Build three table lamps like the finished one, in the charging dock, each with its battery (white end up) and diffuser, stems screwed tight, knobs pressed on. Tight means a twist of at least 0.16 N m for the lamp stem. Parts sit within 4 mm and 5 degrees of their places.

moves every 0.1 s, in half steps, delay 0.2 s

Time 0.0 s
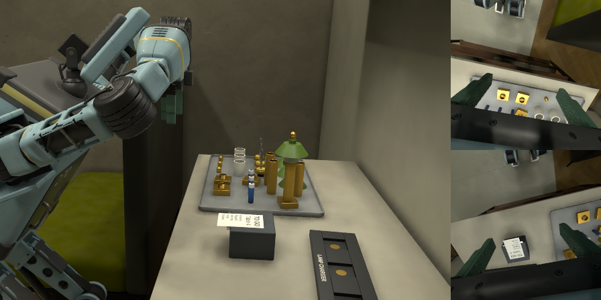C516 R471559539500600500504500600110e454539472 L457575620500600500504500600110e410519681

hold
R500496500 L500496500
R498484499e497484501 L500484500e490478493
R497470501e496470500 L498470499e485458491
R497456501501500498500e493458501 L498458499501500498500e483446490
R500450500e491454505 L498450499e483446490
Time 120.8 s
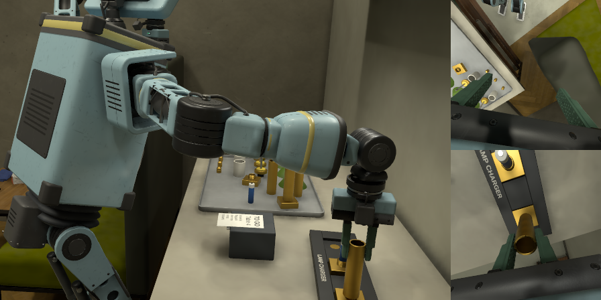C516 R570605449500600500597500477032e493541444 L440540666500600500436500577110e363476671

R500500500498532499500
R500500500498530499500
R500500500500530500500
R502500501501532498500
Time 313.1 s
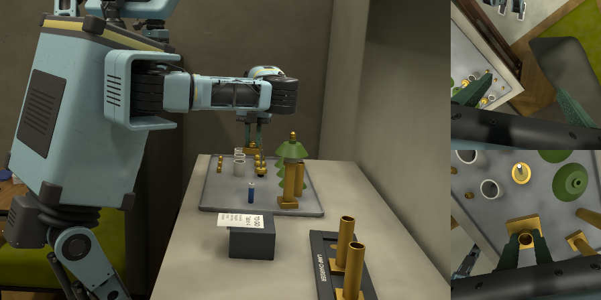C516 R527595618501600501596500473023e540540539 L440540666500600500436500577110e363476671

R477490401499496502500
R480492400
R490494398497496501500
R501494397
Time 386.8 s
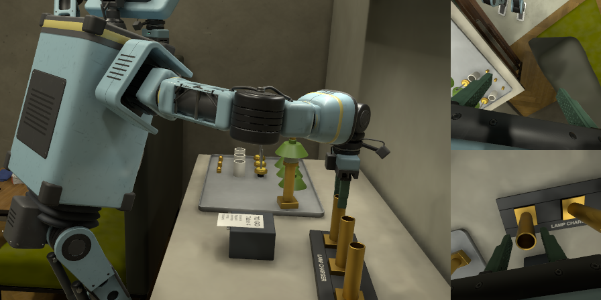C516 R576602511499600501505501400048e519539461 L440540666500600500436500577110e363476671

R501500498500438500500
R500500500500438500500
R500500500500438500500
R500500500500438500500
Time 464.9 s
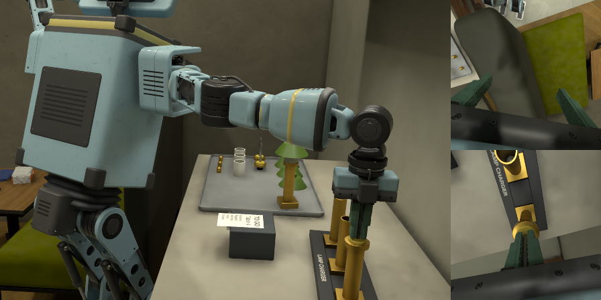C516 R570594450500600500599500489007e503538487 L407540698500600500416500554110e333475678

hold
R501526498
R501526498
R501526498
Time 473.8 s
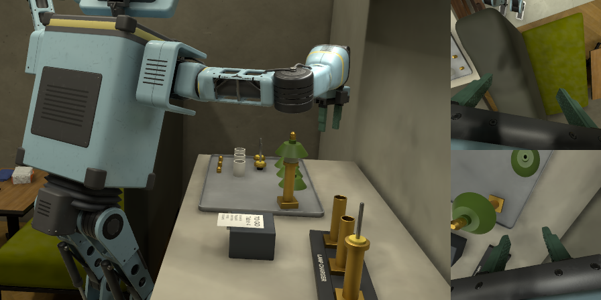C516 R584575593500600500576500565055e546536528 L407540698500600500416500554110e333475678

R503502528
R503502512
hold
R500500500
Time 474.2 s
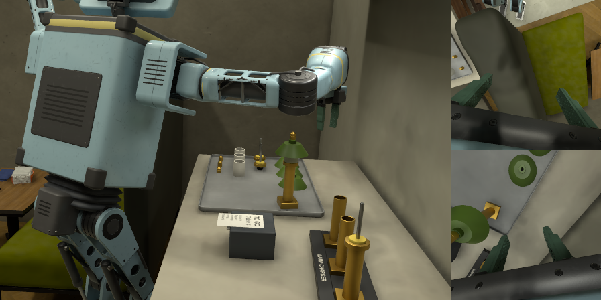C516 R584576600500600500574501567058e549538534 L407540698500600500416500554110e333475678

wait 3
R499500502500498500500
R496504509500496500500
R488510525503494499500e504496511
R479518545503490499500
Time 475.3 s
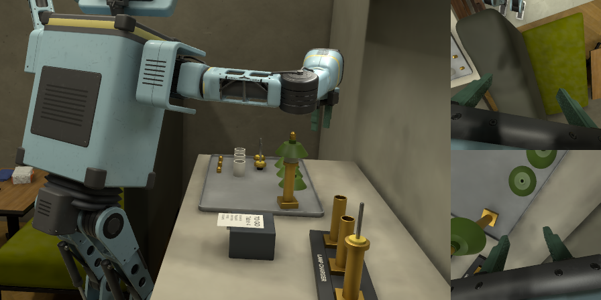C516 R579580611500600502567499574058e551539541 L407540698500600500416500554110e333475679

R421532594504470500500e514490560
R411534593504470500500e512488565
R403534585504468500500e508484568
R401530575504468500500e505474566
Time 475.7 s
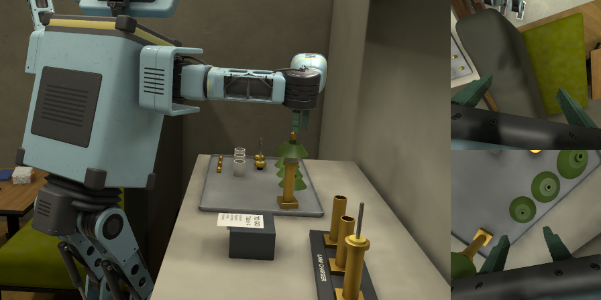C516 R563588631499600505550496587058e554537554 L407540698500600500416500554110e333476679

R400536559500470500500e502472567
R406530547500472500500e497470563
R412528532498472499500e493464558
R421530518498476499500e491462553
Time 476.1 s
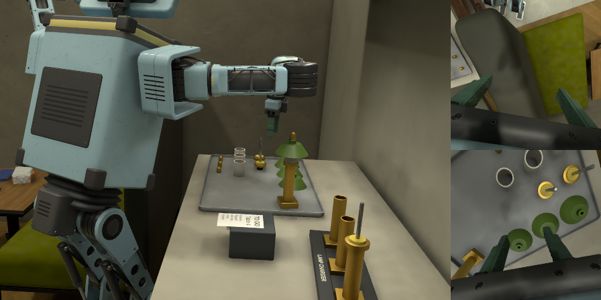C516 R542595646498600506529495596058e554531568 L407540698500600500416500554110e333475678

R435528507496480498500e492464547
R447524500496482498500e490468541
R458518496496486498500e489472533
R469510495496490498500e488472525
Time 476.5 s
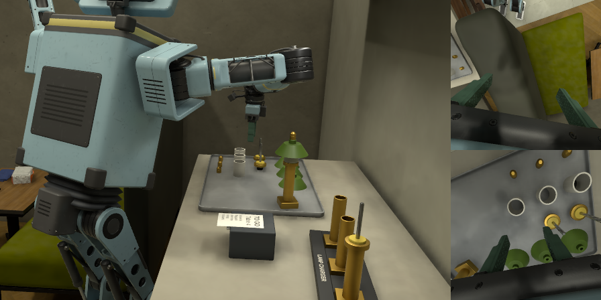C516 R526601649499600503512497599058e552523579 L407541698500600499416500554110e333476679

R479514493496492500500
R488508497498496499500e494488513
R495506496498498499500
R498498499
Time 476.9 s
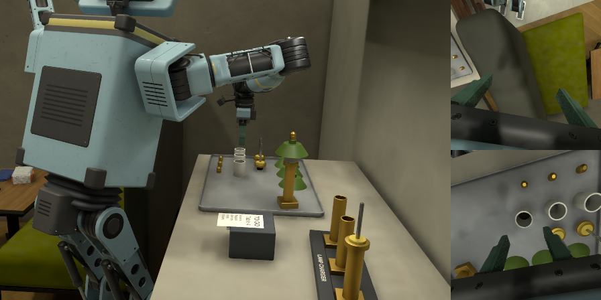C516 R520604648500600500504500600058e550519583 L407540698500600500416500554110e333474678

hold
hold
R500502500
R500508500
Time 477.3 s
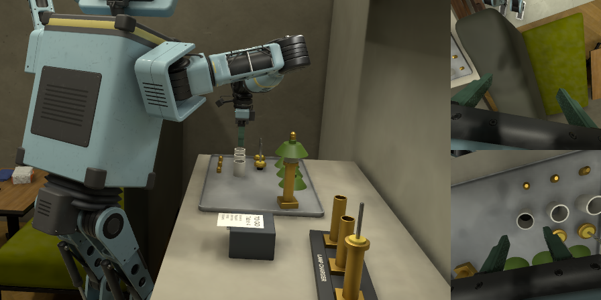C516 R519604648500600500504500600058e550519584 L407540698500600500416500554110e333474678

R500514500
R500522500
R500530500e505524504
R500536500e505534503
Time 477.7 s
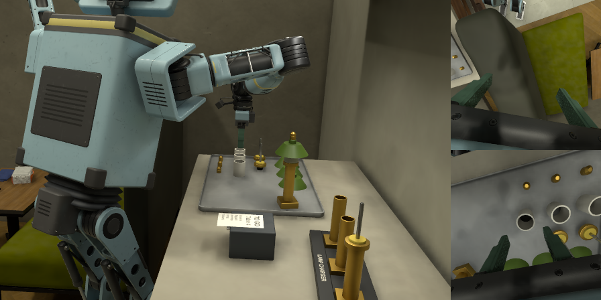C516 R519607648500600500504500600058e550520584 L407540698500600500416500554110e333474678

R498536499
R499530502
R498532499
R500520500
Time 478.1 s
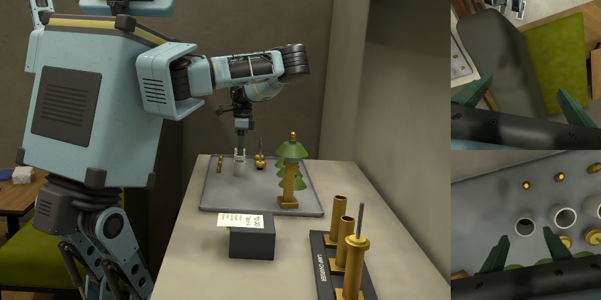C516 R519614648500600500504500600058e551526586 L407540698500600500416500554110e333474678

R500512500
R500508500
hold
R500500500
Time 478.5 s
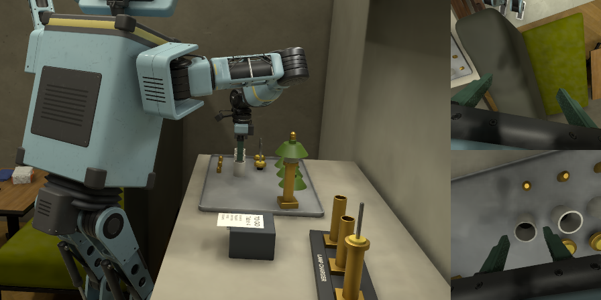C516 R519618648500600500504500600058e551528587 L407540698500600500416500554110e333474678

hold
R500500500
R500504500
R500508500
R500512500
R500512500
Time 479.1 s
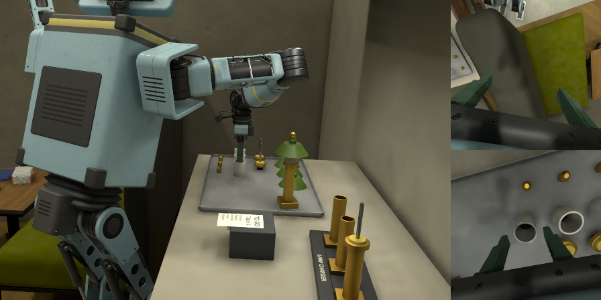C516 R519619648500600500504500600058e551528587 L407540698500600500416500554110e333474678

R500510500500500500503
R500510500
R500512500500500500496
R500512500
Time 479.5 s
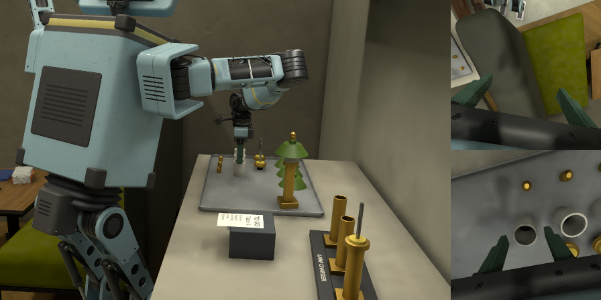C516 R519621648500600500504500600061e550530587 L407540698500600500416500554110e333474678

R500512500
R500512500
R500512500
R500510500
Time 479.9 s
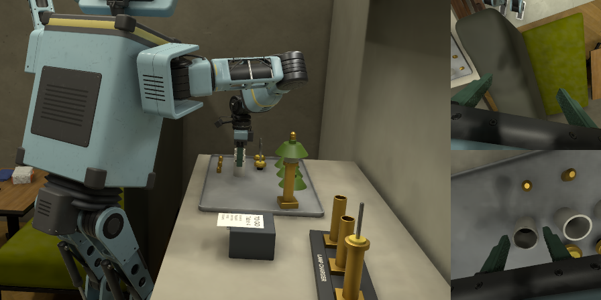C516 R519624648500600500504500600057e550531588 L407540698500600500416500554110e333474678

R501510498
R501512498
R501512498
R500512500
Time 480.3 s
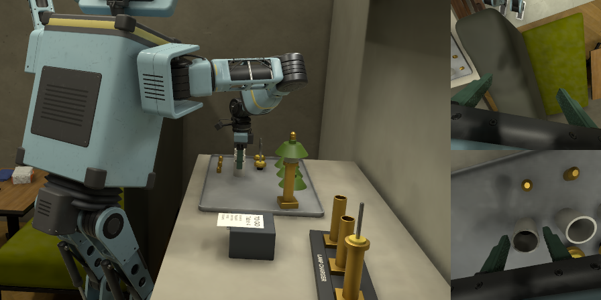C516 R519626648500600500504500600057e550532588 L407540698500600500416500554110e333474678

R500512500
R500512500
hold
hold
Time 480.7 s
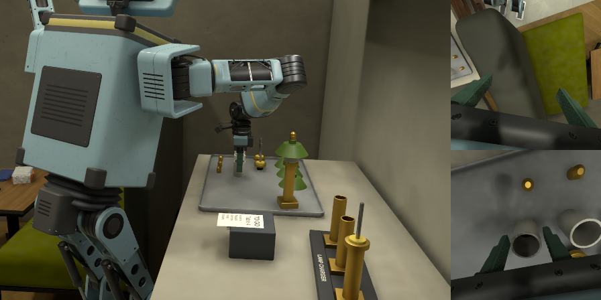C516 R519629647500600500504500600057e550534589 L407540698500600500416500554110e333474678

hold
R500500500500500500496
hold
hold
R500500500500500500496
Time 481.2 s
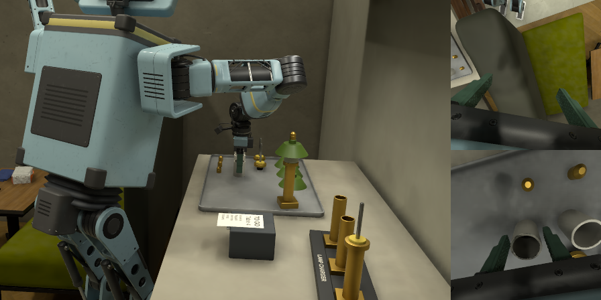C516 R519629647500600500504500600053e550534589 L407540698500600500416500554110e333474678

hold
R500500500500500500496
hold
R500500500500500500496
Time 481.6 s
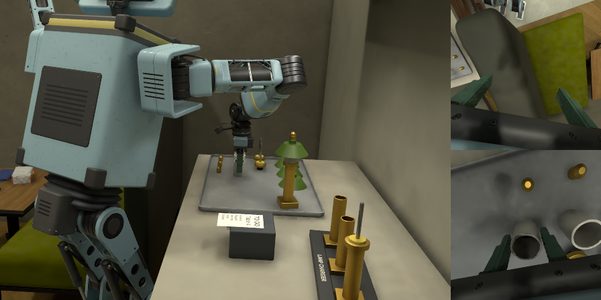C516 R519629647500600500504500600045e550534589 L407540698500600500416500554110e333474678

hold
R500500500500500500496
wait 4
R500486500502504501500
R503472499502506501500
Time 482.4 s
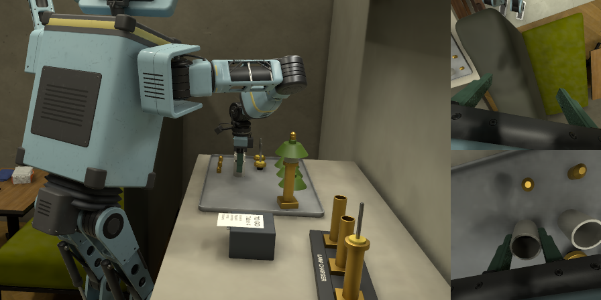C516 R519629647500600500504500600042e550534589 L407540698500600500416500554110e333474678

R502454501500508500500
R500442500498510499500e502466490
R502426501500514500500
R505414498499516502500
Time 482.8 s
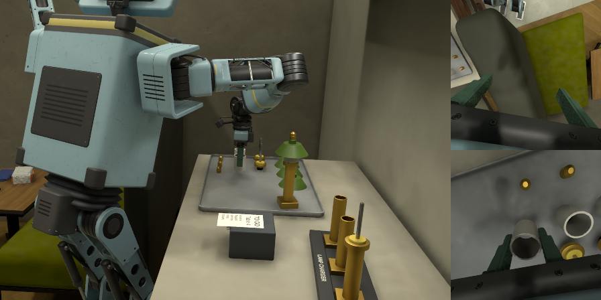C516 R520620648500600501510499600042e551529586 L407540698500600500416500554110e333475678

R514402493500518500500
R522408481498518499500e501458454
R538418469498518499500
R553434456499518502500
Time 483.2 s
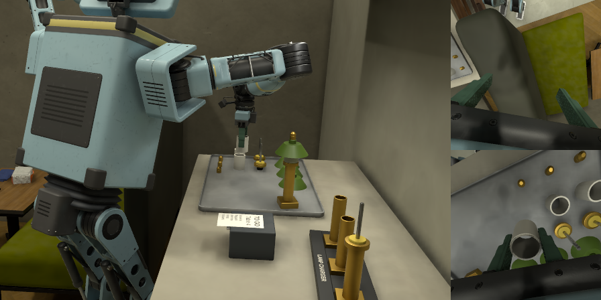C516 R522600646500600501523499597042e552521578 L407540698500600500416500554110e333475678

R566452447499520502500
R572466439500520500500
R575476438498518499500e499512418
R578480437498518499500
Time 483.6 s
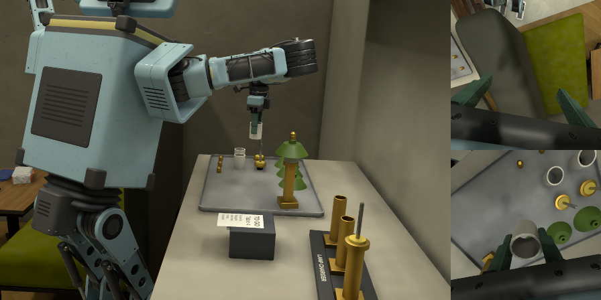C516 R536589635499600501536500593042e553521560 L407540698500600500416500554110e333475678

R580482438498518499500
R581484440498518499500
R581486439498520499500
R582486437501520498500
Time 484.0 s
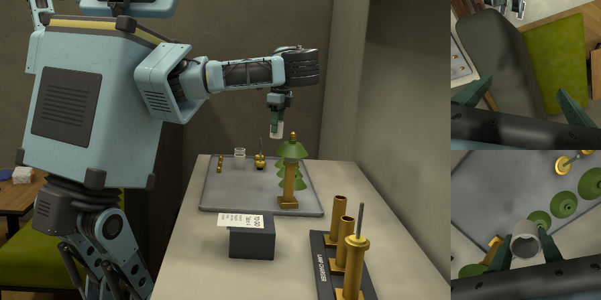C516 R553585621499600500549500587042e551526544 L407540698500600500416500554110e333475678

R579484435501518498500
R574482431498518499500
R566482425498518499500
R559482415500520500500
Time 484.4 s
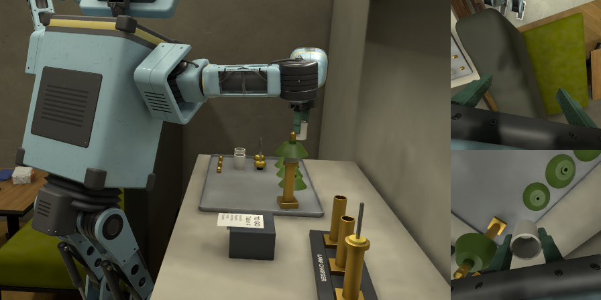C516 R570581607499600501560500580042e548532533 L407540698500600500416500554110e333475678

R547482407500520500500
R536482404498518499500
R526484402498518499500
R517486402498520499500
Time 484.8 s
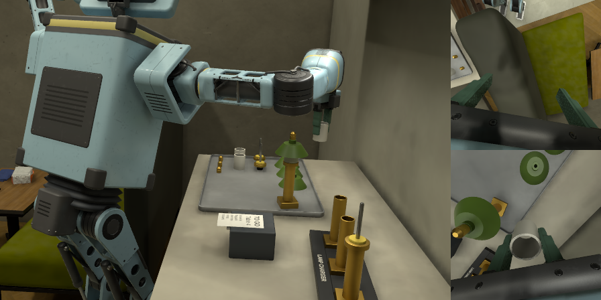C516 R580577588499600501571500570042e543539522 L407540698500600500416500554110e333475678

R507486400498520499500
R499486398500518500500e461522451
R494486398500518500500e456508447
R494486400497518501500e453494449 Le501498498
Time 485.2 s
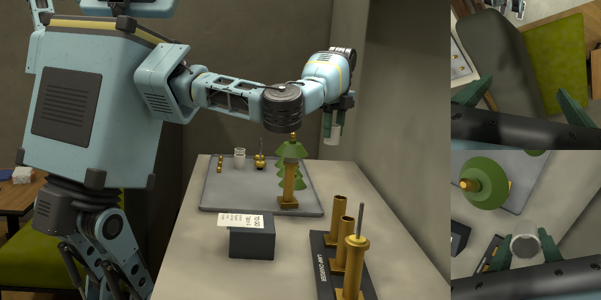C516 R583574566500600501581500559042e535546511 L407540698500600500416500554110e333475678

R491488401497518501500e450488450
R489486400500518500500e445480448
R490484398500520500500e443468452 Le499502502
R492486399498520499500e445458457
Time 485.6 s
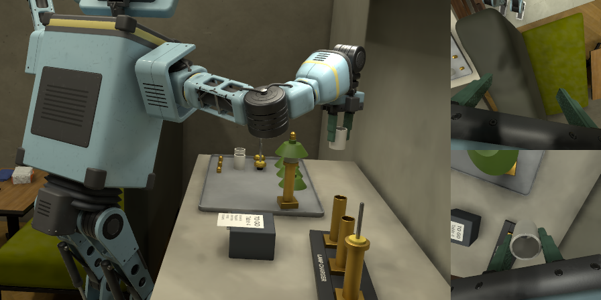C516 R581571544500600501588500548042e524544500 L407540698500600500416500554110e333474678

R492488399498518499500e443454462
R490484398500518500500e439444465
R485490398500518500500e442440473
R486490397500520500500e442438478
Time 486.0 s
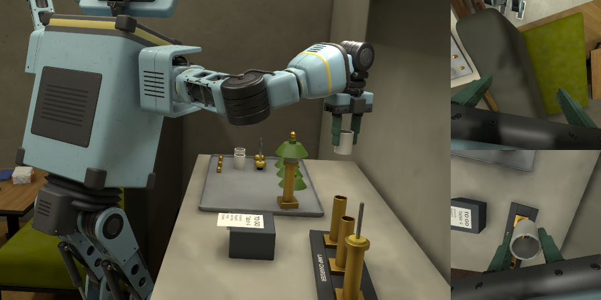C516 R579569522499600500594501535042e511534492 L407540698500600499416500554110e333475679

R486496397500520500500
R487498399498518499500
R488502402498518499500
R487502399500520500500
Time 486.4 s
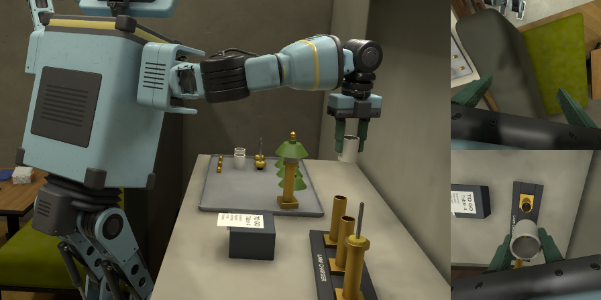C516 R576567500500600500598500521042e501525487 L407540698500600500416500554110e333475678

R485500398500520500500
R484500396498518499500e491502496
R485500398498518499500
R486500403500518500500
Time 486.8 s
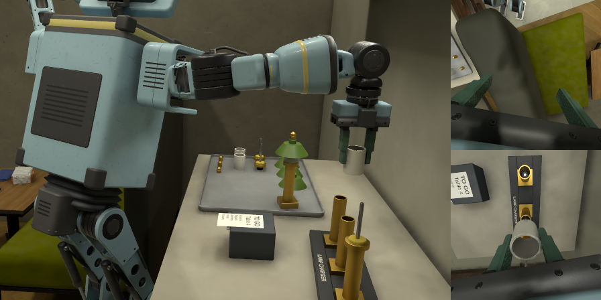C516 R573567478500600500600500507042e497525486 L407540698500600500416500554110e333475678

R489500414499516502500
R491500425497514501500
R493500439498512499500
R495500449498510499500
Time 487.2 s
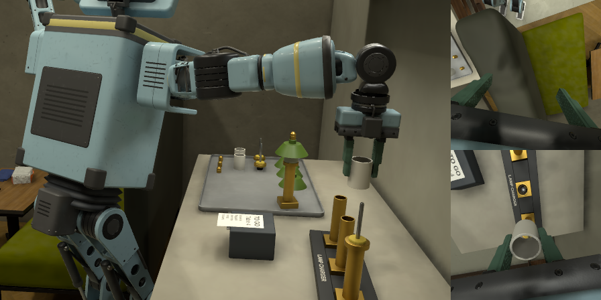C516 R571567459500600501600500495042e500524487 L407540698500600500416500554110e333475678

R494502460
R497502472500504500500
R499500484
hold
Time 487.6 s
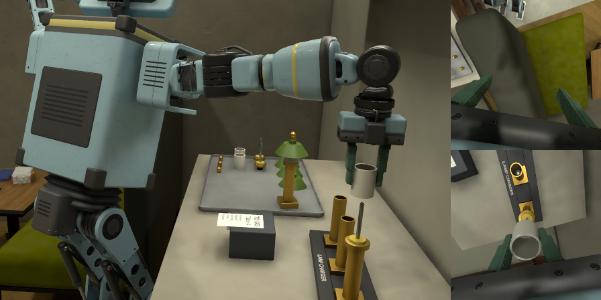C516 R569568450500600500599500489042e504524489 L407540698500600500416500554110e333475678

hold
hold
R500506500
R500516500
